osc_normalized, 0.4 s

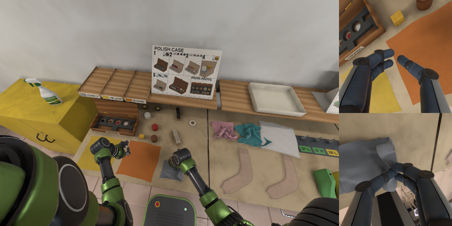R 348 -36 882, 0 -37 -93, -3 -93 37, 0, tips 0 -7 145, 12 4 145, -12 4 146. L 419 355 930, 57 0 -82, -53 -77 -37, 6, tips 0 12 145, 12 -11 146, -12 -11 146. Base. Camera 105 12 1811, 59 9 -80, 14 -99 0

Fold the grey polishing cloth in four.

[-0.001, -0.176, -0.001, -0.009, 0.000, 0.000, 1.00, 0.000, 0.000, 0.000, 0.000, 0.000, 0.000, 0.000, 0.000, 0.000, 0.000, 0.000, 0.000, 0.000, 0.000, 0.000, 0.91, 0.000, 0.000, 0.000, 0.000, 0.000, 0.000, 0.000, 0.000, 0.000, 0.001, 0.181, 0.000]
